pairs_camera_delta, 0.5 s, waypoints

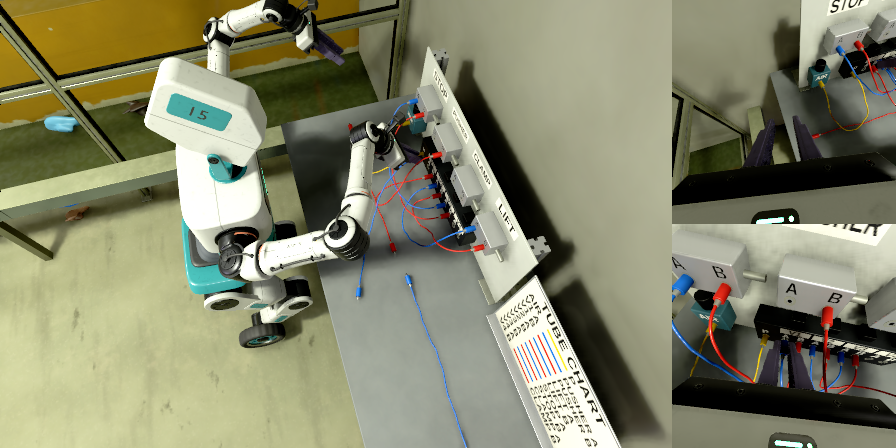R 242 -201 1332, 65 11 75, 34 84 -42, 14. L 10 -532 1390, 69 27 67, 9 89 -44, 33. Base. Camera 2109, -3 -44 -90

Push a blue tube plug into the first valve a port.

R: position x=+12 y=+22 z=+54 rotation rx=-0.1 ry=+2.4 rz=+4.5 grip=-14 | L: position x=+0 y=+0 z=+0 rotation rx=-0.1 ry=+0.0 rz=+0.0 | base forward=+0 left=+0 turn_left=+0.0
